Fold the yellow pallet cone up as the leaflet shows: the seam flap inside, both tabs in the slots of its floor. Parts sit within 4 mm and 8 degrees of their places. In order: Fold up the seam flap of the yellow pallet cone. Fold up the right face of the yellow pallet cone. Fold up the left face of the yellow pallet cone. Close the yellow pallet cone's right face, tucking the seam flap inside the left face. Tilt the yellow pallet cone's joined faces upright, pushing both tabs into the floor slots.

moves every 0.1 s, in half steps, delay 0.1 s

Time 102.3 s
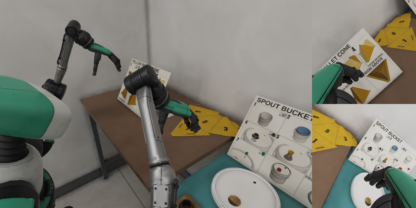C527 R509585369500600500589500545096t515488623i521606624m504606625r487607622l472604602e496585288 L438564463500600500411500455096t515512623i521394624m504394625r487393622l472396602e370585461

hold
R499492498 L499494498
R496480498e492472491 L496480498e497484497
R496464498502500499500e485448484 L495464497502500499500e493468495
R495448497e479434481 L492450496e494456492
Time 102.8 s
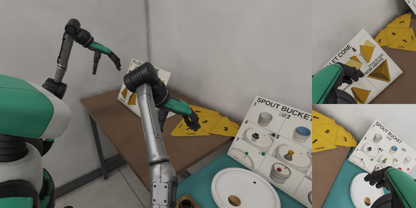C527 R509581369500600500589500545096t515488623i521606624m504606625r487607622l472604602e495580286 L438560463500600500411500455096t515512623i521394624m504394625r487393622l472396602e370581460

R495442497502500499500e479432486 L493444495e502452493
R499448498e481438489 L499448498500500500500e504454492
R501460502e482448491 L501458502500500500500e502462493
R503460500e484448493 L501460502e499460493
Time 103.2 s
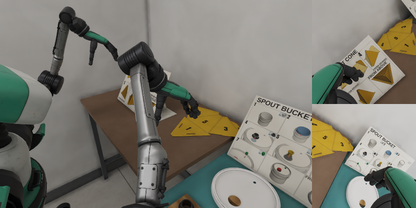C527 R509570368500600501589499545096t515488623i521606624m504606625r487607622l472604602e491567284 L437549462501600501411501455096t515512623i521394624m504394625r487393622l472396602e370572459

R500462500e485454494 L500462500e499464493
R499464498e487458493 L499464498e501466492
R499464498e485454494 L500462500e499464493
R500458500e484446493 L501458502e499458493
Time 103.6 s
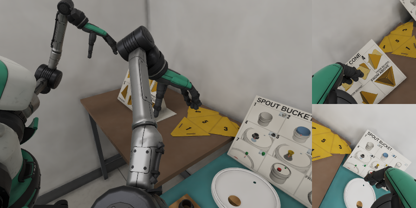C527 R509562368500600501589499545096t515488623i521606624m504606625r487607622l472604602e488557283 L437541462501600501411501455096t515512623i521394624m504394625r487393622l472396602e370564457

R500464500e485454494 L502464499e499464493
R501464502e486454496 L502464499e502464493
R501464502500500500500e486452496 L503464500e499464493
R502462499e486450496 L503462503e499462493
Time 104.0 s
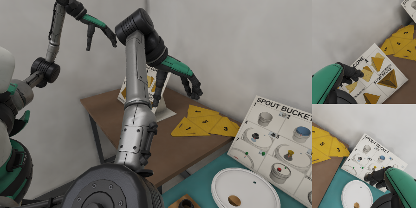C527 R509553368500600501589499545096t515488623i521606624m504606625r487607622l472604602e485547282 L437532463501600500411501455096t515512623i521394624m504394625r487393622l472396602e371556456

R503466500e486454496 L503464500e499462493
R503474500500500500500e488456494 L503474500498500501500e492464493
R501488502498500501500e492472493 L504488502
R503500500
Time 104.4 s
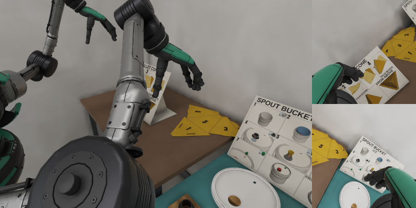C527 R509549368500600500589500545096t515488623i521606624m504606625r487607622l472604602e482538280 L437528463500600500411500455096t515512623i521394624m504394625r487393622l472396602e369549455

L501504502501500502500
hold
hold
hold
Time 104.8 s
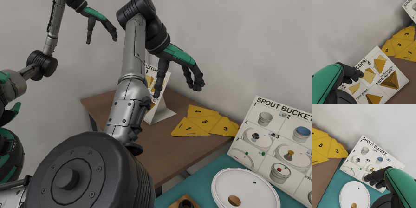C527 R510549369499600500589501545096t515488623i521606624m504606625r487607622l472604602e483538281 L438529463500600500411500455096t515512623i521394624m504394625r487393622l472396602e370550455

B501504496
B503513484
B506526468
B509539454
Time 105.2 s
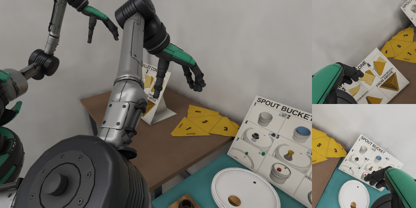C527 R510549366500600500591500541096t515488623i521606624m504606625r487607622l472604602e479538281 L443528464500600501409500459096t515512623i521394624m504394625r487393622l472396602e374550460

B512549442
L498502510 B514556433
B515559429
B515559428
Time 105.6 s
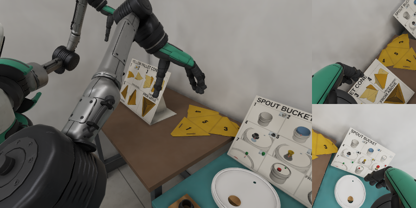C527 R510549366500600500597500524096t515488623i521606624m504606625r487607622l472604602e465538285 L462528474500600500403500477096t515512623i521394624m504394625r487393622l472396602e394550480

B515556432
B513550440
B510540452
B506528466
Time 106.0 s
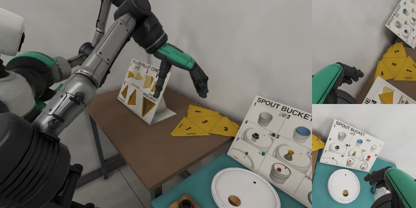C527 R512549363500600500600500506096t515488623i521606624m504606625r487607622l472604602e452538292 L483529478500600500400500494096t515512623i521394624m504394625r487393622l472396602e417550496

B503515482
hold
hold
hold
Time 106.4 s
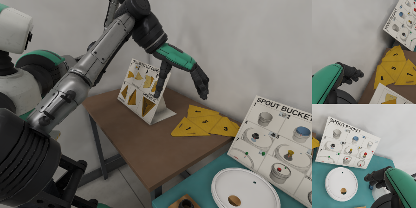C527 R511549361500600500600500503096t515488623i521606624m504606625r487607622l472604602e450538293 L486528477500600501400500497096t515512623i521394624m504394625r487393622l472396602e421549498

hold
hold
hold
hold
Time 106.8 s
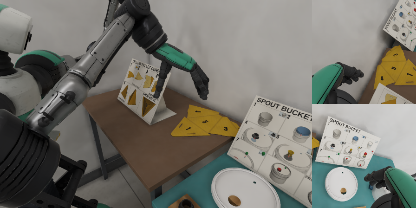C527 R512549362500600500600500503096t515488623i521606624m504606625r487607622l472604602e450538293 L486528478500600500400500497096t515512623i521394624m504394625r487393622l472396602e421550498

hold
hold
hold
Rt502500500i500501500
